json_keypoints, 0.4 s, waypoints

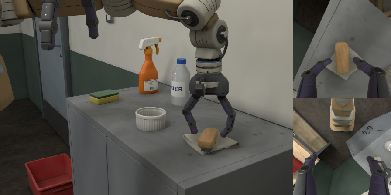R 347 13 307, 0 0 -100, 0 100 0, 126, tips 0 -74 146, 0 74 147. L 543 314 49, 5 1 -100, -98 17 -5, 56, tips 0 37 146, 0 -36 146. Camera 561 -423 349, -22 93 -28, 97 23 0
{"right": {"points": [346.9, 13.0, 427.2, 346.6, -60.4, 307.4, 346.6, 85.7, 307.0], "thumb": [0.0, -74.4, 146.1], "index": [0.0, 73.6, 146.7]}, "left": {"points": [537.1, 313.1, 169.2, 506.0, 320.1, 47.5, 580.5, 307.6, 51.2], "thumb": [0.0, 36.5, 145.9], "index": [0.0, -35.7, 146.2]}}

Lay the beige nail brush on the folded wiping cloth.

{"right": {"points": [346.6, 12.8, 427.3, 346.3, -60.6, 307.5, 346.3, 85.5, 307.1]}, "left": {"points": [512.2, 311.3, 237.2, 480.3, 318.4, 115.5, 555.8, 305.7, 119.2], "thumb": [0.0, 36.9, 145.9], "index": [0.0, -35.6, 146.2]}}
